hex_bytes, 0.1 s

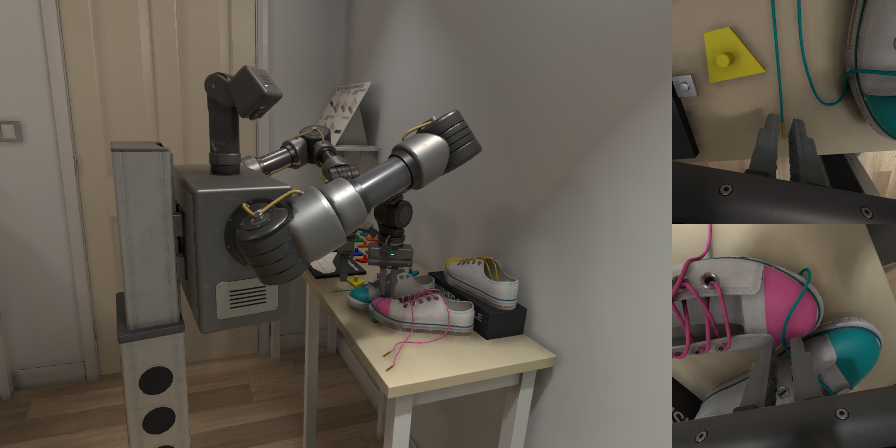R 150 436 1033, 0 100 1, -100 0 5, 14. L 40 457 1176, 1 100 0, 2 0 -100, 12. Base. Camera 507, 1 25 97, 100 -4 0

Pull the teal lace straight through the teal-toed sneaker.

80680183D800800800DF6800800800800800800E50800800800
